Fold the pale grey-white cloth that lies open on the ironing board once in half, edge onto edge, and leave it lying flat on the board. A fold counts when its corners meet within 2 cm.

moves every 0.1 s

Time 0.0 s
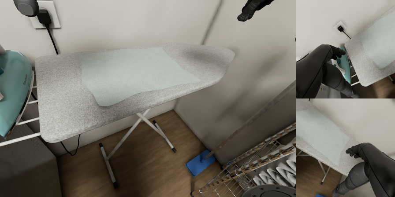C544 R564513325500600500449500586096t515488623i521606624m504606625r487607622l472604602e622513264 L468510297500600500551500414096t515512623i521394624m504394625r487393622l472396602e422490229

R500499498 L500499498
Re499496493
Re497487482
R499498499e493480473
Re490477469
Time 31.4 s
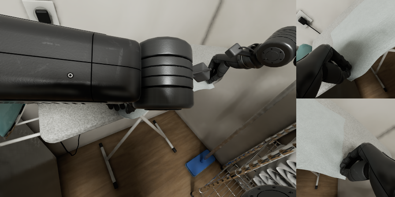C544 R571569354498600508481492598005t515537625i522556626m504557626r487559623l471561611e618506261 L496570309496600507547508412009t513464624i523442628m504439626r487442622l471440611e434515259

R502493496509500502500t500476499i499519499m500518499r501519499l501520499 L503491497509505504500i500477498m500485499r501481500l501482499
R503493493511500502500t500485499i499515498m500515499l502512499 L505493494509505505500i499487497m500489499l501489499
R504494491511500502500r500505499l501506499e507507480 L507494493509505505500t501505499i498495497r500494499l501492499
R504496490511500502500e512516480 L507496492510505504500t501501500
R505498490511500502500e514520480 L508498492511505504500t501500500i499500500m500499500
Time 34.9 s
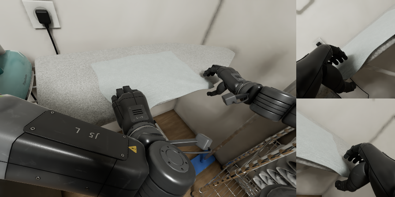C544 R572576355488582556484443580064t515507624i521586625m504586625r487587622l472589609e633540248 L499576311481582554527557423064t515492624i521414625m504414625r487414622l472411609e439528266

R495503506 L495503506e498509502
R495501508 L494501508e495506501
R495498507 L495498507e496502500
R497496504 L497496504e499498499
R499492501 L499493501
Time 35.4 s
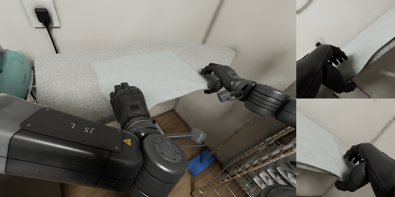C545 R571576358489582557484442580064t515507624i521586625m504586625r487587622l472589609e633541252 L497576314481582554527558423064t515492624i521414625m504414625r487414622l472411609e437529265

R500488500 L499489499
R500486499499500500500 L499486499499500499500
R499485500498500499500 L499486500498500499500
R499487500497500499500 L499487500498500499500
R499490500 L500490500498500499500
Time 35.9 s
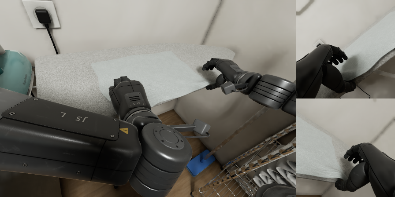C544 R570570358489583554484445582064t515507624i521586625m504586625r487587622l472589609e632537253 L497570315482583552527555421064t515492624i521414625m504414625r487414622l472411609e435527264

R500494499498500500500
L500497499
R500498499500500500500
L499499498500500500500
hold
hold
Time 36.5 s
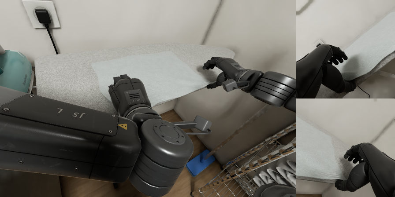C544 R571570358489584553484446582064t515507624i521586625m504586625r487587622l472589609e632536253 L497570315482584552528555421064t515492624i521414625m504414625r487414622l472411609e435527264

hold
R500499497t500503500i500497500m500497500r500497500l500498500 L502501496499500500500
R500500496t500505500i500495500m500495500r500495500l500495500 L504503493498500499500
R500500495i500495500m500495500r500495500 L507503490496500498500
R500500496t500504500i500495500m500495500r500495500l500496500 L507500489494500498500e504499501
R500500496t500504500i500495500m500495500r500495500l500496500 L505495491491500497500e504489497
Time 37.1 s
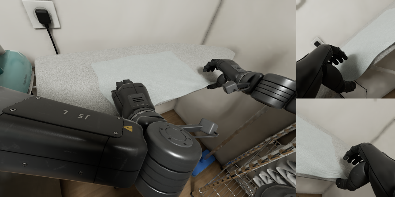C544 R571570357489584553484446582052t515513625i521580625m504580625r487580622l472583609e632536252 L499571311484587546529549418064t515492624i521414625m504414625r487414622l472411609e436528265

R500501496t500504500i500495500m500495500r500495500l500495500 L503490494489500496500e501480493
R500501495t500504500i500495500m500495500r500495500l500496500 L500487498487500495500e497480492
R500500496t500504500i500495500m500495500r500495500l500496500 L498485501486500495500e495481490
R500500496t500504500i500495500m500495500r500495500l500495500 L497486505486500495500e496481490
R500501496t500504500i500495500m500495500r500495500 L495487508487500495500e497482490
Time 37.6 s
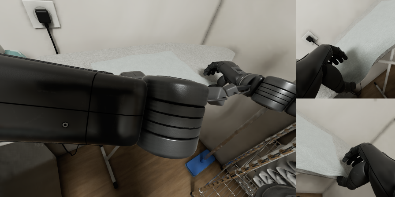C545 R571571356489584553484446582038t515519625i521572625m504572625r487573622l472575609e632536251 L499566311491596525532527409064t515492624i521414625m504414625r487414622l472411609e434519261

R500500496t500505500i500495500m500495500r500495500l500495500 L494490510490500496500e497486492
R500500496t500505500i500495500m500495500r500495500l500495500 L493493510493500497500e498492495
R500500496t500505500i500495500m500495500r500495500l500495500 L495497507496500498500e499497498
R500500496t500505500i500495500m500495500r500495500l500495500
R500499496t500505500i500495500m500495500r500495500l500495500
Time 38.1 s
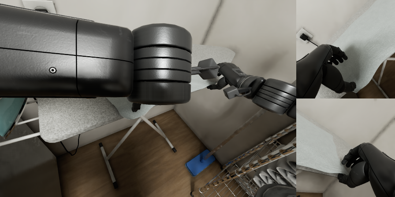C545 R571572354489584553484446582023t515526625i521564625m504564625r487565622l472568609e632536249 L498564315495599516533517407064t515492624i521414625m504414625r487414622l472411609e433515258

R501499495t500505500i500495500m500495500r500495500l501494500
Rt500505500i500495500m500495500r500495500l501494500
R500499496t500505500i500495500m500495500r500495500l500494500
R500499497499500500500t500505500i500495500m500495500r500495500l500495500
R500498497498500500500t500506500i500495500m500495500r500495500l500494500
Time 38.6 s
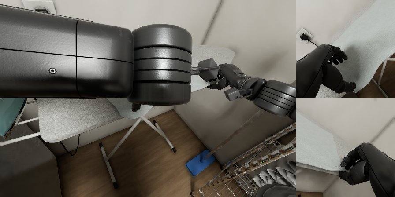C545 R571572353489584553484446583008t515533625i521556626m504556626r487557622l472559609e632536248 L498564315495598517533517407064t515492624i521414625m504414625r487414622l472411609e433515258

R500498497498500499500t500506500i500495500m500494500r500495500l500494500
R499498497497500499500t499506500i500494500m500494500r500494500l500494500
R499498499497500499500t499506499i500494499m500494499r500494500l500494500
R499497500496500499500t499508499i500493498m500494499r500494500l500495500
Rt500508499
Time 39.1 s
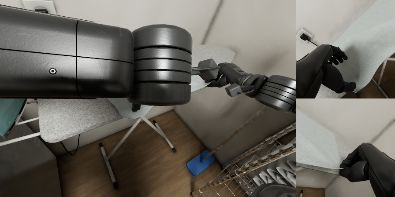C545 R571572353491587548483451585000t515537626i521551626m504550626r487548622l472550610e631532249 L498564315495598517533517407064t515492624i521414625m504414625r487414622l472411609e433515258

Rt501511496i499494498m500497498
Rt503527489i498485494m501492496
Rt505540478i497478489m502488493
R500499499t506542476i499475488m502487493
hold
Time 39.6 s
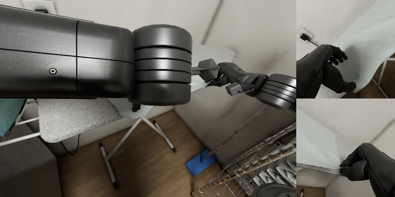C544 R571572353491587548483451586000t516542625i521550626m502547625r487547622l472549610e631531249 L498564315495598517533517407064t515492624i521414625m504414625r487414622l472411609e433515258

hold
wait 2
L502500490506500503500t500503500i500497500m500497500r500497500l500498499
L503503482513500505500
L504510477518500507500
L501516479519500507500r500499500
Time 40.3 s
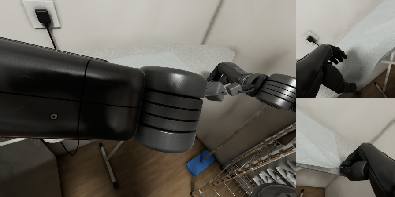C544 R571572353490587548483451586000t516542625i521550626m502547625r487547622l472549610e631531249 L498565310489595530532532411069t515495624i521411626m504411625r487411622l473412610e435513258

L499521483518500507500e518506508
L498524488517500506500e514515513
L496522496514500504500e510524515
L495518504510500503500e501526514
L493511512505500502500e496527510
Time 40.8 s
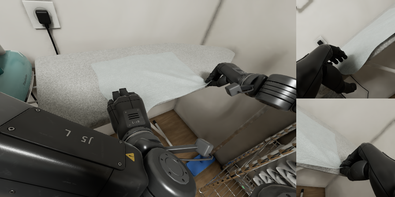C544 R571572353490587548483451586000t516542625i521550626m502547625r487547622l472549610e631532249 L497576307482583553528556422069t515495624i521411625m504411625r487411622l473412610e439520263

L494505517e492526508
L497501518501500501500e492524507
L502499515e497523507
L505497510e501518506
L505493505e502510503
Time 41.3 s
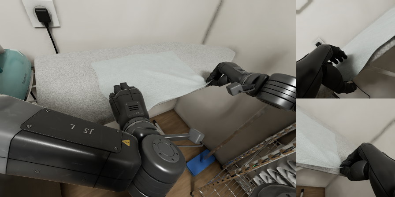C545 R572571352491587548483451586000t516542624i521550626m502547625r487547622l472549610e631531248 L497576315480581555527558423069t515495624i521411625m504411625r487411622l473412610e437530266

L504488502500500499500
L502483500
L500483500499500499500
L499484500498500499500
L499489500
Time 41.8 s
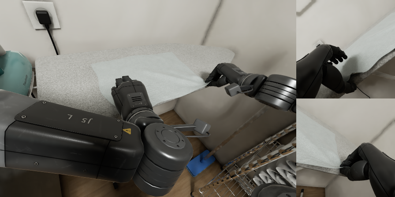C544 R571572353491587548483451586000t516542624i521550626m502547625r487547622l472549610e631532249 L498571316481582553527557422069t515495624i521411625m504411625r487411622l473412610e436530266

hold
hold
hold
L499499497t500495500i500505500m500505500r500505500l499502500
L499499495l499502500
L498500495499500500500t500495500m500505500r500505500l499500499
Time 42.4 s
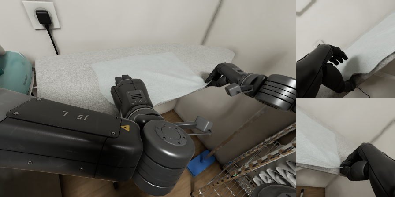C544 R571572353491587548483451586000t516542624i521550626m502547625r487547622l472549610e631532249 L497570315482583553528556422061t515491624i521415625m504415625r487415622l473417611e435530265

L497501495498500500500t500496500i500505500m500505500r500505500l499497498
L497502495t500496500i500505500m500505500r500505500l499497498
L498501494t500496500i500505500m500505500r500505500l499496498
L499501495t500496500i500505500m500505500r500505500l499492498
L500501495t500496500i500505500m500505500r500505500
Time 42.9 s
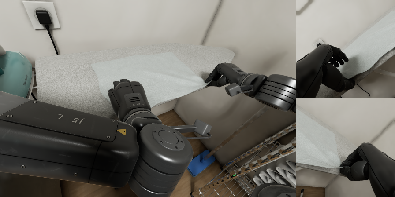C544 R571572353491587548483451586000t516542624i521550626m502547625r487547622l472549610e631532249 L497571314482584551528555421048t515485624i521423626m504423625r487422622l473414610e434530265

L500501496t500496500i500505500m500505500r500505500
L501501496t500496500i500505500m500505500r500505500
L500501496t500496500i500505500m500505500r500505500
L501501496t500496500i500505500m500505500r500505500
L500501496t500496500i500506500m500505500r500505500
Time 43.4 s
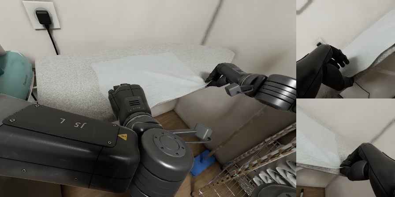C544 R571572353491587548483451586000t516542624i521550626m502547625r487547622l472549610e631532249 L497572312482584551528555421034t515480624i521430626m504431625r487430622l472410609e435531266

L501501496t500496500i500506500m500505500r500505500
L501501496t500496500i500506500m500505500r500505500
L501500496t500496500i500506500m500505500r500505500
L500499496t500496500i500506500m500505500r500505500
L500499496t500495500i500506500m500505500r500505500
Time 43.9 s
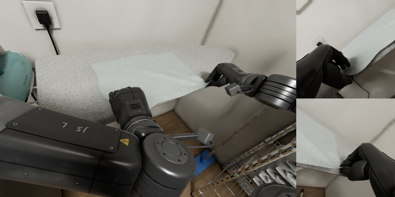C544 R571572353491587548483451586000t516542624i521551626m502547625r487547622l472549610e631532249 L497572311482584551527555421020t515474625i521440626m504438626r487438622l472410609e435531266

L500499496t500495500i500506500m500505500r500505500
L501499496t500495500i500506500m500506500r500505500e503496500
L500499497499500499500t500496500i500506500m500506500r500505500
L500499497498500499500t500495500i500507500m500506500r500505500
L500498498498500499500t500495500i500507499m500506500r500505500
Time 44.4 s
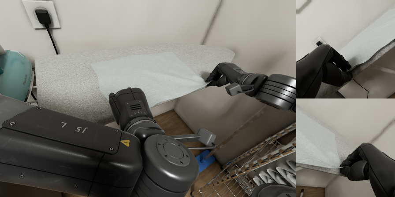C544 R571572353491587548483451586000t516542624i521551626m502547625r487547622l472549610e631532249 L498572309482585550528553420005t515467625i521449626m504446626r488446622l472410609e435530266

L500498498498500499500t500495499m500506499r500505500
L499499498497500499500t500493500m500508499r500506500e500497499
L499499499496500498500m500503498r500505500e499495498
Lt501489497i499504499m501507497
L500499499498500499500t503472489i498514494m501513494l501501500
